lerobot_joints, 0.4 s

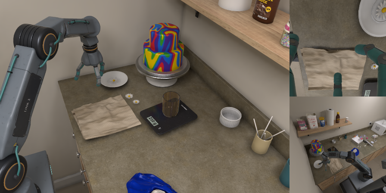R joints -47 41 71 -23 80 49, 458 436 122, 0 0 -100, 91 -42 0, 101, tips 0 -85 145, 39 23 147, -39 23 147. Torso joints 530. Camera 253 -604 844, 32 71 -62, 92 -40 1
{"j1.pos": -47.5, "j2.pos": 40.9, "j3.pos": 71.0, "j4.pos": -22.7, "j5.pos": 80.2, "j6.pos": 49.3, "grip.pos": 71, "thumb_x.pos": 0.0, "thumb_y.pos": -85.1, "thumb_z.pos": 145.5, "index_x.pos": 38.9, "index_y.pos": 22.5, "index_z.pos": 146.6, "middle_x.pos": -39.4, "middle_y.pos": 22.8, "middle_z.pos": 146.6, "t1.pos": 530.0}

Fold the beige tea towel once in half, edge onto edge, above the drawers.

{"j1.pos": -48.4, "j2.pos": 36.0, "j3.pos": 71.3, "j4.pos": -24.9, "j5.pos": 86.1, "j6.pos": 48.1, "grip.pos": 100, "thumb_x.pos": 0.0, "thumb_y.pos": -82.4, "thumb_z.pos": 146.0, "index_x.pos": 67.9, "index_y.pos": 38.6, "index_z.pos": 146.7, "middle_x.pos": -67.4, "middle_y.pos": 38.8, "middle_z.pos": 146.6, "t1.pos": 530.0}
